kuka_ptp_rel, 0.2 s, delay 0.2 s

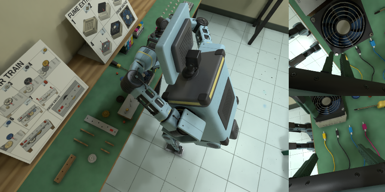R joints 108 70 -62 116 112 -82 -44, 451 -264 905, 1 50 -86, 100 0 1, 110. L joints 148 -6 -101 93 114 -76 139, 395 -114 894, 1 0 -100, 71 -70 1, 19. Torso joints 297. Base. Camera 119 595 1892, 21 -43 -88, -90 -43 0

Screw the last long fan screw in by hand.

L: PTP_REL {A1 -0.28, A2 -0.22, A3 -0.59, A4 0.00, A5 -0.18, A6 0.54, A7 2.71}
